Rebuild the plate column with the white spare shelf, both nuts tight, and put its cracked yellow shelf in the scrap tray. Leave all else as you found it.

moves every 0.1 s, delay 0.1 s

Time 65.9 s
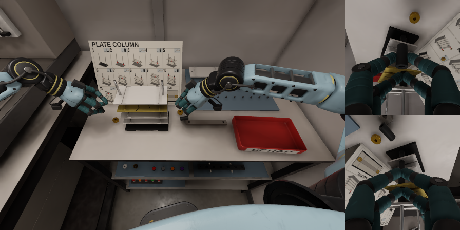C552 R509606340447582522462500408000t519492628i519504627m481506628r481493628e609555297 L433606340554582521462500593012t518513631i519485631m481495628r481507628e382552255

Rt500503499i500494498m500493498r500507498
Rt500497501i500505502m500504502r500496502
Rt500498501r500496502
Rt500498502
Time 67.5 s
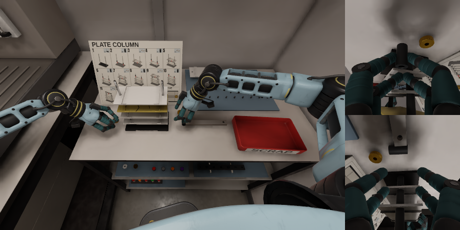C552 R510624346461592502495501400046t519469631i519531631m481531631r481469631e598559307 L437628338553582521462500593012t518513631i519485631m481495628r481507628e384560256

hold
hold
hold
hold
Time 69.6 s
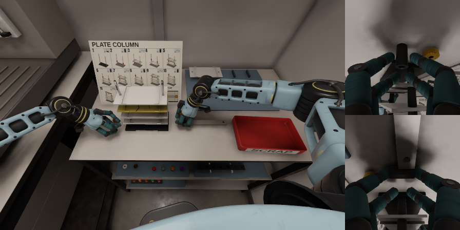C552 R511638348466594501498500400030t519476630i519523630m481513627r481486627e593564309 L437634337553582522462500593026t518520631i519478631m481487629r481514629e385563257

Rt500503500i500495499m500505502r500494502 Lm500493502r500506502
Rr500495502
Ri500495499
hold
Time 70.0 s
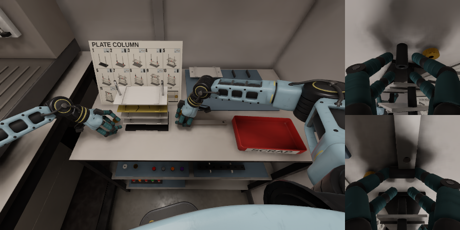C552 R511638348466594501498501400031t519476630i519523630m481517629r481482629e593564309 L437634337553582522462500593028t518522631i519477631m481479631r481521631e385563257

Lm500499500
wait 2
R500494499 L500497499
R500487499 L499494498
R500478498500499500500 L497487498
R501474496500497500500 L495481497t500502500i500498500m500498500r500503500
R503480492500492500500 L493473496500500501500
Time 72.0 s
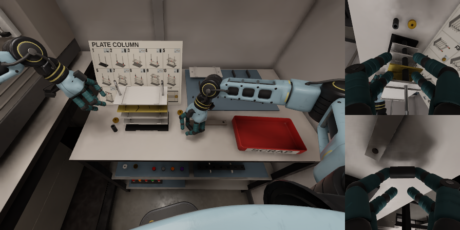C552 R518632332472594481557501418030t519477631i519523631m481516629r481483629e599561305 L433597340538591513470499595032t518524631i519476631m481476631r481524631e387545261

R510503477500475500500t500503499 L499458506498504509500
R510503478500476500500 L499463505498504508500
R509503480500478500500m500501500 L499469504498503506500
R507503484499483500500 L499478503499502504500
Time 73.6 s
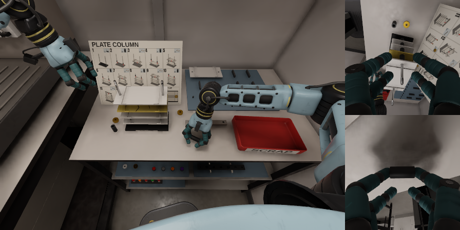C552 R524635319484594470588500453031t519476631i519523631m481517629r481482630e600562305 L432575344525597506477500597032t518524631i519476631m481476631r481524631e394535269

Rt500501500i500498500
Rt500499500i500501500m500501500r500499500
R501501499t500497500i500503500m500504500r500496500
Rt500495500i500506500m500506500r500494500
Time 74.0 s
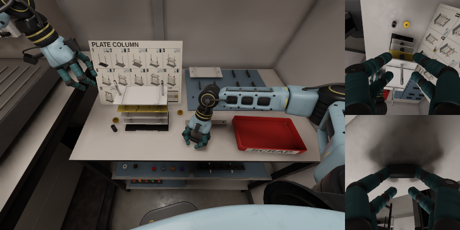C552 R524638319484594470588500453032t519476631i519524631m481517629r481482630e599563305 L432575344525597506477500597032t518524631i519476631m481476631r481524631e394535269

Rt500492500i500509500m500511501r500489501
Rt500491500i500509500m500510501r500490501
Rt500492500i500508500m500508501r500492501
Rt500494500i500506500m500505501 L500499499
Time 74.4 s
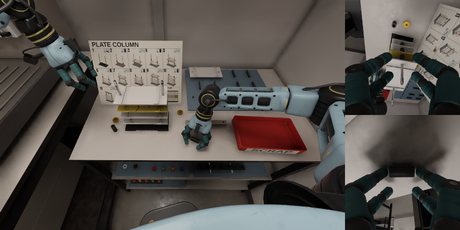C552 R524638319484594470588500453046t519468631i519530631m481526630r481473630e599563305 L432575344525597506477500597032t518524631i519476631m481476631r481524631e394535269

hold
Rt500501500i500498500m500499500r500501500
Rt500507500i500490499m500492499r500508499
Rt500512499i500484498m500486497r500514497
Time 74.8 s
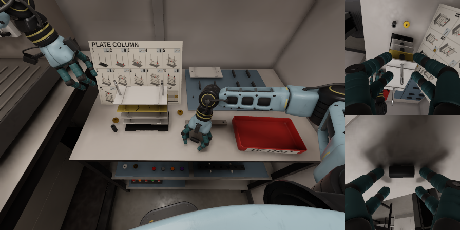C552 R524638319484594470588500453054t519464631i519534631m481530631r481470631e599563305 L432575344525597506477500597032t518524631i519476631m481476631r481524631e394535269

Rt500511499i500484497m500486497r500514497
R500500499t500500501i500504501m500507501r500493501
Rt500495501
Rt500494501i500512502
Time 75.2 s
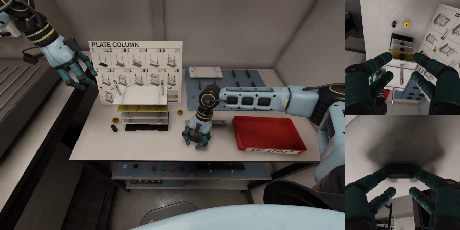C552 R524638319484594470588500453036t519473631i519524630m481522630r481478630e599563305 L432575344525597506477500597032t518524631i519476631m481476631r481524631e394535269

Rt500494501i500506501
Ri500502500
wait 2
R500494499t500498500
R499485499t500492500i500506500m500506500r500494500
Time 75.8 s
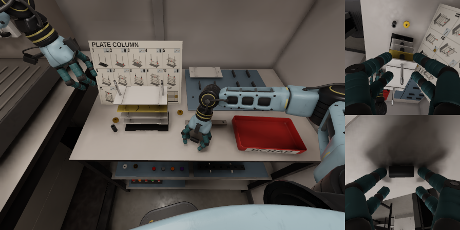C552 R524638319484594470588500453048t518468632i519532631m481531631r481469631e599563305 L431575344525597506477500597032t518524631i519476631m481476631r481524631e394535269

R495469499501502500500t500481499i500518500m500518500r500482500
R490454498501505499500t500473499i500529500m500529500r500471500e500484503
R479445495502510497500m500525500r500475500e494481508
R469441494502516495500e486478514
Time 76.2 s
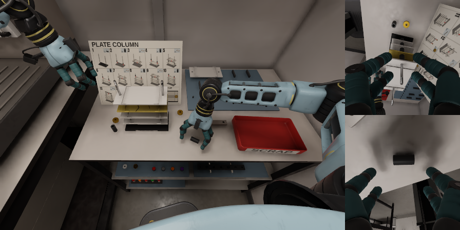C552 R522628319484594472587500450089t518445631i519551632m481550632r481450632e600561304 L432575344525597506477500597032t518524631i519476631m481476631r481524631e394535269

R460441493503520494500
R456441493503522494500t500499500
R455441492504522494500
R455441492504523494500
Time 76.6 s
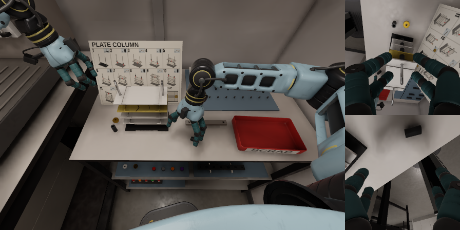C552 R510610318484596478574497433107t518438631i519561631m481561631r481439632e594554309 L432575344525597506477500597032t518524631i519476631m481476631r481524631e394535269

R455442493504523494500
R454444497504523494500
R454449505504523493500
R454454515504524493500
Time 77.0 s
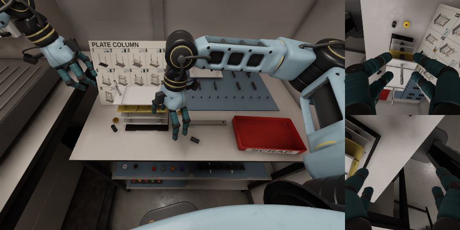C552 R498594316487598486558496418107t518438631i519561631m481561631r481439631e581545316 L432575344525597506477500597032t518524631i519476631m481476631r481524631e394535269

R455462527504524493500
R455469538504524494500
R457476547505524494500
R458482553505523494500
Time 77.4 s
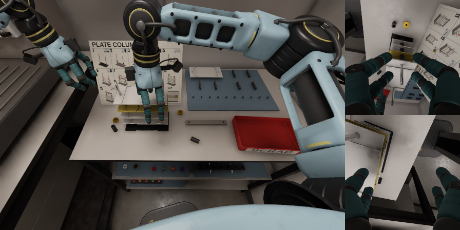C552 R484581324492599492534495406107t518438631i519561631m481561631r481439631e563536318 L432575344525597506477500597032t518524631i519476631m481476631r481524631e394535269

R461486554505522495500
R465488552505520495500
R473491542505516496500
R482494530504512497500
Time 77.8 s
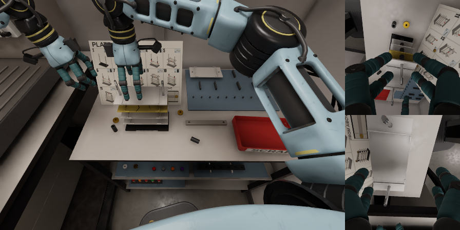C552 R469575342499600497508497400107t518438631i519561631m481561631r481439631e543532316 L432575344525597506477500597032t518524631i519476631m481476631r481524631e395535268

R491497516
R497498508
hold
hold
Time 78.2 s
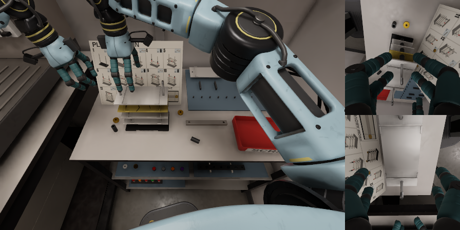C552 R465574348501600499500499400107t518438631i519561631m481561631r481439631e532532312 L432575344525597506477500597032t518524631i519476631m481476631r481524631e395535268

R502500500
hold
hold
hold
R503500499
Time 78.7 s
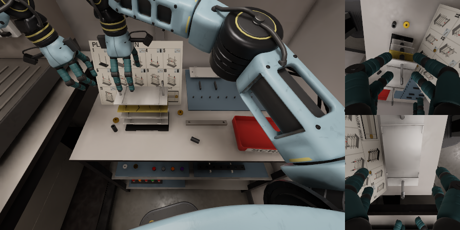C552 R465574348500600500500500400107t518438631i519561631m481561631r481439631e532532312 L432575344525597506477500597032t518524631i519476631m481476631r481524631e395535268

hold
hold
hold
hold
R503506499
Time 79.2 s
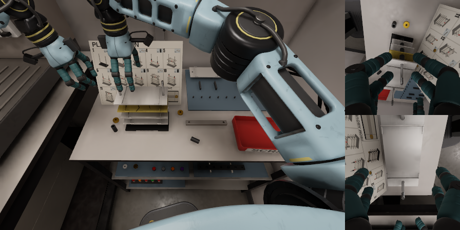C552 R466574348500600500500500400107t518438631i519561631m481561631r481439631e532532312 L432575344525597506477500597032t518524631i519476631m481476631r481524631e395535268

R503515499
R503530499
R503542499
R502550499
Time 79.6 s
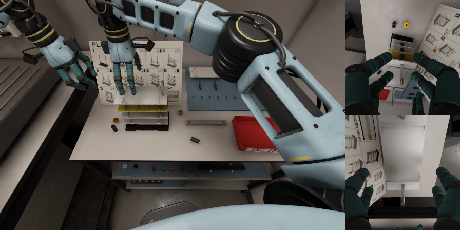C552 R466579349500600500500500400107t518438631i519561631m481561631r481439631e533534313 L432575344525597506477500597032t518524631i519476631m481476631r481524631e395535269

R502550499
R502540498
R502528498t500507501i500494500m500495500r500505500
R502516498t500513501i500488500m500489500r500511500
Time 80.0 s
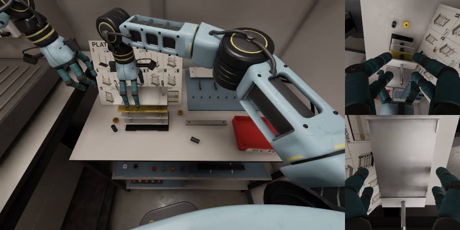C552 R466594348501600500500500400107t518438631i519561631m481561631r481439631e535540315 L432575344525597506477500597032t518524631i519476631m481476631r481524631e395535268

R501508499t500512500m500489500
R501504499t500502500i500499500m500499500r500500499
Rt500505501i500490502m500490502r500508502
Rt500512502i500478502m500478502r500520502
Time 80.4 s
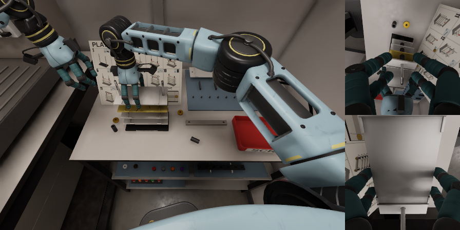C552 R466597349500600500500500400094t518446631i519556631m481556631r481445631e536542316 L432575344525597506477500597032t518524631i519476631m481476631r481524631e394535269

R502500499t500518501i500470501m500470501r500529501
Rt500518501m500472501r500527501
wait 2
R502493499
R502485499
R501469499
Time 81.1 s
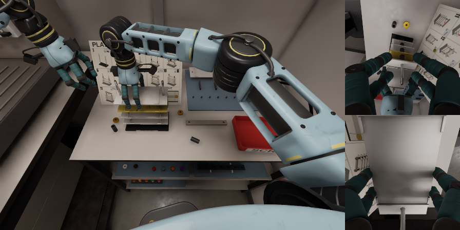C552 R466597348500600500500500400090t518447631i519553632m481553632r481447632e536542316 L432575344525597506477500597032t518524631i519476631m481476631r481524631e395535269

R501455499
R501444499
R503442498
R512450498
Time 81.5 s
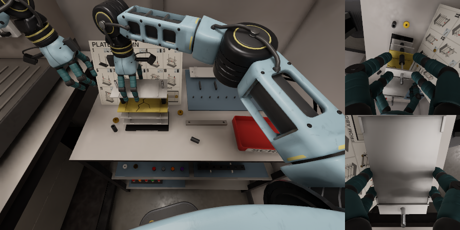C552 R466586348500600500500500400090t518447631i519553632m481553632r481447632e535537315 L432575344525597506477500597032t518524631i519476631m481476631r481524631e394535268

R524462498
R543475498
R559484497e559490510
R570489496e569493508
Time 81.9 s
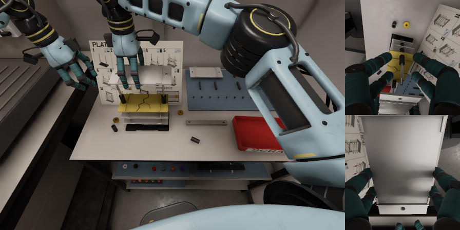C552 R472572348500600501500501400090t518447631i519553632m481553632r481447632e540531315 L432575344525597506477500597032t518524631i519476631m481476631r481524631e395535268

R575492496
R577495496499501500500
R576501496
R572515496
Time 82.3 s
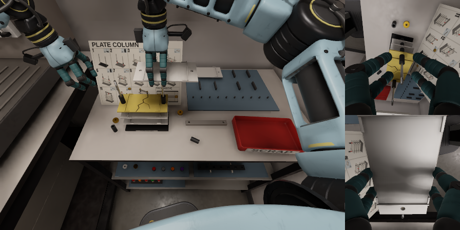C552 R493569348499600501500501400090t518447631i519553632m481553632r481447632e562529316 L432575344525597506477500597032t518524631i519476631m481476631r481524631e394535268

R566530496
R555546496
R543558497
R533566497
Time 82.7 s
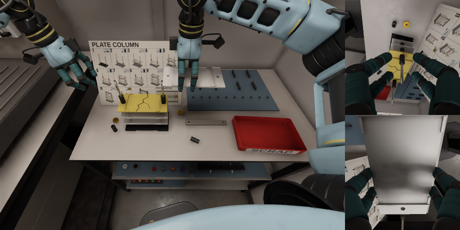C552 R514576347499600501499501400090t518447631i519553632m481553632r481447632e583534313 L432575344525597506477500597032t518524631i519476631m481476631r481524631e394535268

R527570497
R524571497e519526493
R524571497e516524493
R524571497e514523493
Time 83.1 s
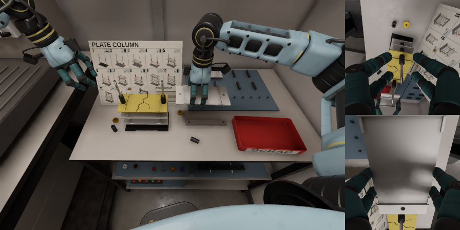C552 R524598347500600500499500400090t518447631i519553632m481553632r481447632e592543310 L432575344525597506477500597032t518524631i519476631m481476631r481524631e394535268

R523571497e512523494
R522568497
R521563497
R517550498
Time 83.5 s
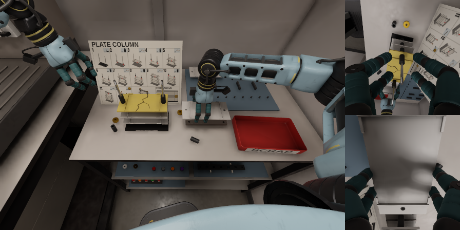C552 R531620346500600500499500400090t518447631i519553632m481553632r481447632e596550308 L432575344525597506477500597032t518524631i519476631m481476631r481524631e394535268

R512536498
R507520498
hold
R501502499
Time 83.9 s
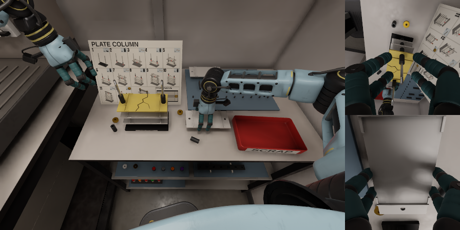C552 R535633346500600500499500400090t518447631i519553632m481553632r481447632e597555307 L432575344525597506477500597032t518524631i519476631m481476631r481524631e394535268

hold
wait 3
R498499499
hold
hold
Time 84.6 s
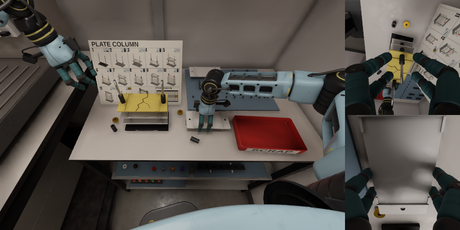C552 R536635346500600500499500400090t518447631i519553632m481553632r481447632e597555307 L432575344525597506477500597032t518524631i519476631m481476631r481524631e394535268

hold
hold
R500502498500499499500
R501506498500499498500
R501509498
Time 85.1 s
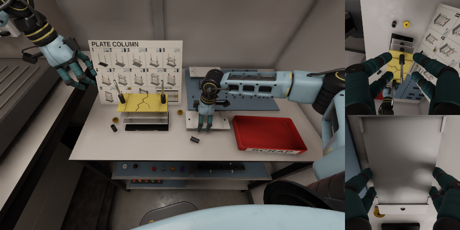C552 R535635346500600500499500400090t518447631i519553632m481553632r481447632e597555307 L432575344525597506477500597032t518524631i519476631m481476631r481524631e394535269

R501509498t500513501i500479501m500480501r500520501
R500506498t500504501i500493501m500493501r500507501
Rt500499500i500501500m500501500r500499500
Rt500497500i500503500m500503500r500497500
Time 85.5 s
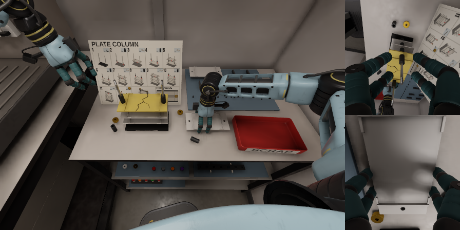C552 R535638346501600500500500400090t518447631i519553632m481553632r481447632e596556308 L432575344525597506477500597032t518524631i519476631m481476631r481524631e394535268

R500500499t500495500i500505500m500505500r500495500
Rt500492500i500507500m500507500r500493500
Rt500494500i500505500m500505500r500495500
Rt500497500
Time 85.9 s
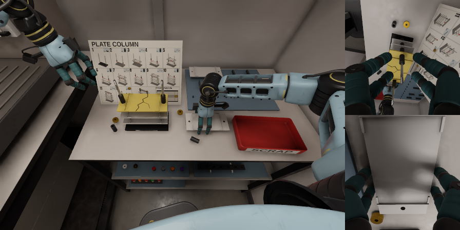C552 R535638346501600500500500400102t518441631i519559631m481559632r481442632e596556308 L432575344525597506477500597032t518524631i519476631m481476631r481524631e394535269

hold
hold
R500493499 L501501498t500498499i500504499m500504499r500496499
R500485499t500506500i500495500m500495500r500505500 L501502498501500498500t500494499i500509498m500509498r500491498
R497471499501501502500t500512500i500489500m500489500r500511500 L502504499502499496500t500498499i500503499m500503499r500497499
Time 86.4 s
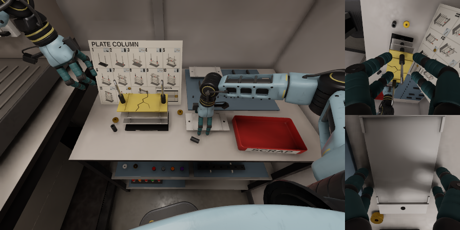C552 R535638346501600500500500400108t518438631i519562631m481562631r481439632e596556308 L432575344525597506477500597031t518524631i519476631m481477631r481524631e394535269

R494461498501502504500t500511500i500489500 L503506499502498494500t500495499i500507498m500507498r500493498
R486458498502504509500t500511499i500489499m500490499r500510499 L505510499503497492500t500502501i500497501m500496501r500503501
R480461497502506514500t500511499i500489499m500490499r500510499 L506513498503497490500
R474463498503509518500t500512500i500489500m500490500r500510500 L508515498504496488500
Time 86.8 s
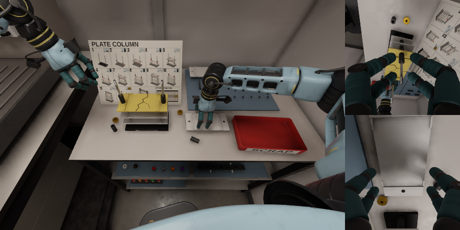C552 R533626346496600502497502400081t518452631i519549631m481550631r481451631e599553306 L433577344531595509475499597022t518520630i519481630m481482630r481518630e393537267

R471464498504510521500t500513500i500488500m500488500r500511500 L508516498504496486500r500503501
R469464497504511522500t500513500i500488500m500488500r500512500e511493491 L509517498505495485500
R468464496505511523500t500512500i500488500m500488500r500511500 L508518498505495485500
R467464496505511523500t500512500i500488500m500488500r500512500 L509518498505495485500
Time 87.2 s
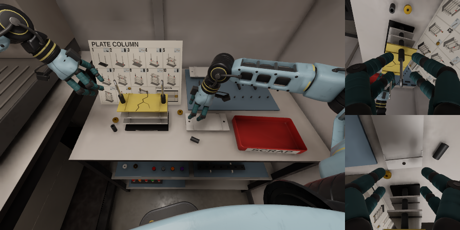C552 R523615345475597507486504401053t518467631i519536631m481537631r481463631e602552303 L436583344544589515471499596027t518522631i519478631m481478631r481522631e389542264

R467464496505510523500t500505500i500488500m500488500r500512500 L509518499505495486500
R467464497504510523500t500505500i500495500m500493500r500510500 L509517499504496486500
R468465497504510523500i500495500m500494500r500506500 L508516499504496487500
R469466497504510522500i500497499m500497499r500503499 L507514499504497488500
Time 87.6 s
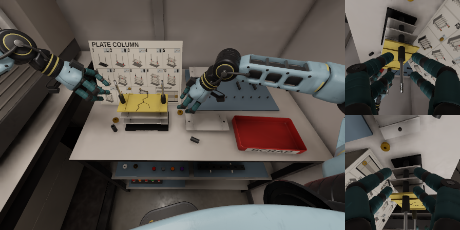C552 R512604345454587516473504404033t518476631i519526631m481526631r481475631e606551301 L439589345556580522465499594027t518522631i519478631m481478631r481522631e385547260

R471469497504510521500t500507498i500487497m500488497r500511497 L505511498503497490500
R477475497503508517500t500503500i500495499m500495499r500506499 L504508498502498493500
R484482497502505512500t500509497i500487496m500486496r500514495 L503505498502498495500
R491490498502503507500t500497501i500504501m500504501r500496501
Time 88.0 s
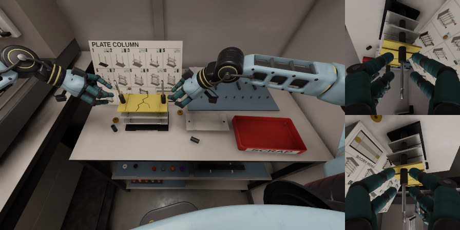C552 R503594344439575525463501407020t518481630i519518630m481518630r481483630e607551299 L441592345563573526463500593027t518522631i519478631m481478631r481522631e384552257

hold
R499498499
Rm500504501
Ri500502501
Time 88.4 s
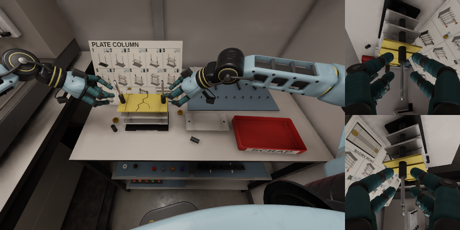C552 R502593344436572527461501408026t518478631i519521630m481522631r481479631e607551299 L441593345564572527462499592027t518522631i519478631m481478631r481522631e383553256

hold
R497501500 L504501500
R491504503 L509504503
R482508507 L519508507
R473512511499500500500 L528513511499500500500
R470513512 L530514512
